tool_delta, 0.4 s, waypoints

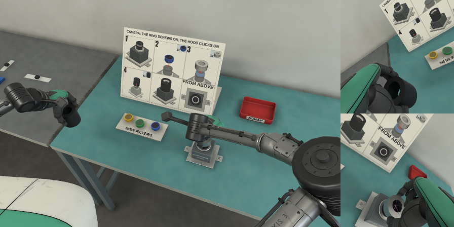R 71 734 500, 0 100 -1, 45 0 89, 27, tips 15 18 124, 15 75 125, 7 44 67, -10 40 60, -21 39 54. L -392 664 569, 0 100 0, -18 0 -98, 49, tips 15 -13 124, 24 -78 125, 6 -77 126, -10 -43 56, -22 -42 51. Camera 1636, -5 77 64, 100 6 0

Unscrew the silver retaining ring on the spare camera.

R501499499500500438485t501522495i503476494m500500496r500501497l500501497 L500501500500500500486t504458488i497523495m501520494r500501500l501501501
